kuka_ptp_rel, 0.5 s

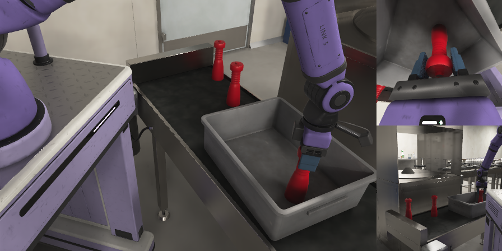R joints -23 61 3 92 -5 27 29, 823 209 146, 0 0 -100, 0 -100 0, 47. Camera 698 -404 654, -22 77 -60, 96 28 0

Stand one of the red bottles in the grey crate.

PTP_REL {A1 -0.02, A2 -0.19, A3 -0.03, A4 0.02, A5 0.00, A6 0.18, A7 0.02}
GRIP(89.4)
